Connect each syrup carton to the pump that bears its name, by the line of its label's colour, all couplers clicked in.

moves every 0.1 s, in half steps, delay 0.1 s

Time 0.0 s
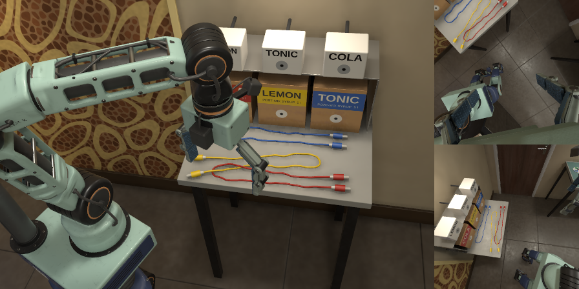C549 R486667376500600500581500441138e399605362

hold
B500498500
B501495500
B503489500
B504483500
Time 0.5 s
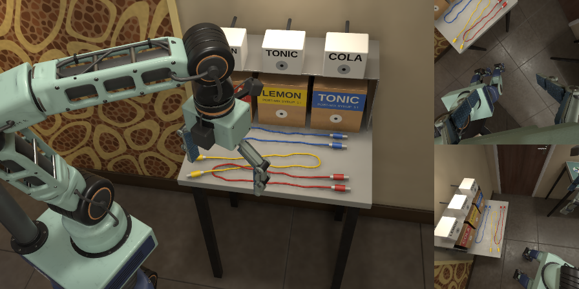C549 R489667375500600500581500441138e401605362

B505478500
B505474500
B506471500
B507467500
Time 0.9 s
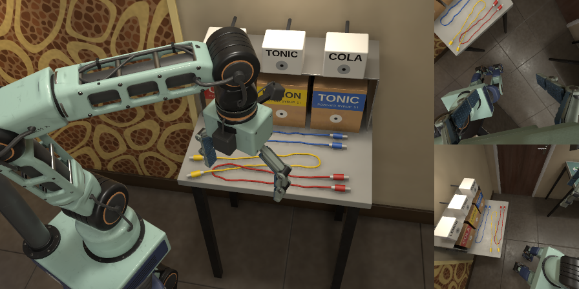C549 R498667371500600500581500441138e411605357

B508465500
B508464500
B508464500
B507465500
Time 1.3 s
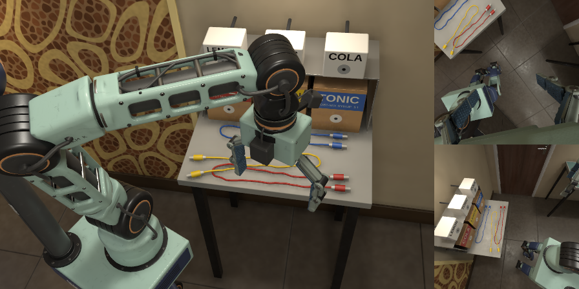C549 R515667364500600500581500441138e426605351

B507466500
B507468499
B506471499
B505474500
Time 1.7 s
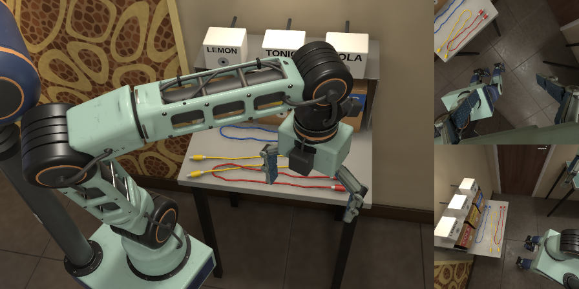C549 R526667358500600500581500441138e439605345

B505479500
B504484500
B502490500
B501495500
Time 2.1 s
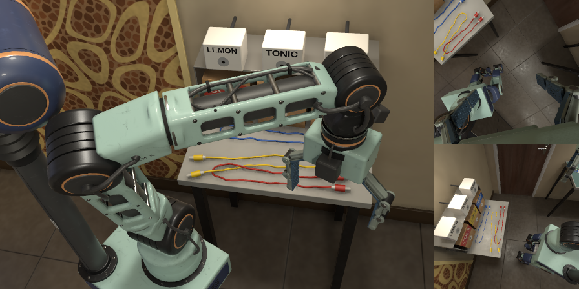C549 R533667355500600500581500441138e446605342

hold
hold
hold
hold
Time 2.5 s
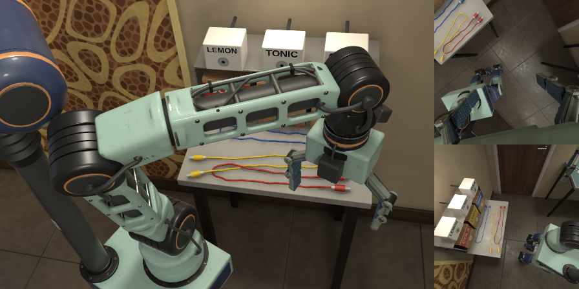C549 R533667355500600500581500441138e446605342

hold
R496510516502494501500
R491522532503484502500
R490540550505474503500
R489552563507468504500
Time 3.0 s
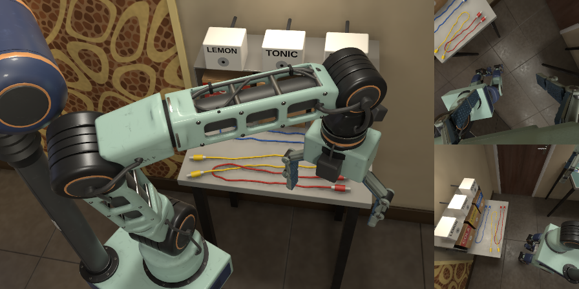C549 R532670360499600502585502448138e447605340

R487560571507466504500
R484560572507464504487
R485558570509464505500
R485556570509464505476
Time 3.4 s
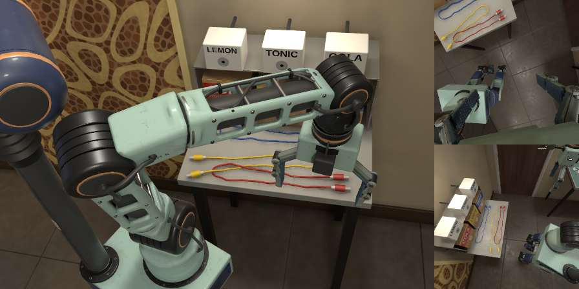C549 R529683375495600506596507472134e451605342

R485554574509464505500
R482552577510464503482
R479552573510464503500
R476554571510464503476
